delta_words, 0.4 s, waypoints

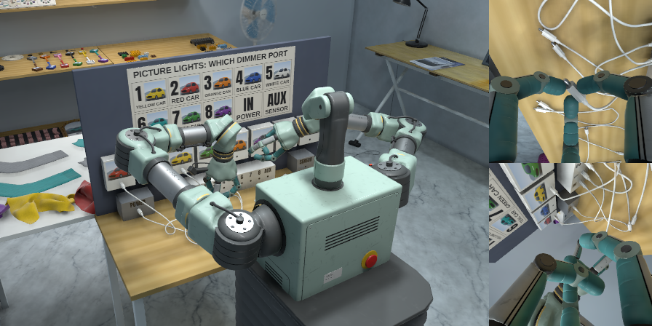R 34 688 1381, -85 52 7, 18 41 -89, 31, tips 0 28 103, 18 11 146, -18 10 146. L -75 798 1269, -9 99 8, -74 -12 66, 15, tips 0 17 132, 12 -7 132, -13 -7 132. Base. Camera 924, 0 47 88, 100 0 0

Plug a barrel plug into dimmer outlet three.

R left 13 down 4 near 7 ccw 1 tipleft 1 open 1i500500500m501500500 L left 11 up 11 away 11 tipaway 4 cw 16 tipleft 3 close 4t500497499i498502499m500501500 B500500500
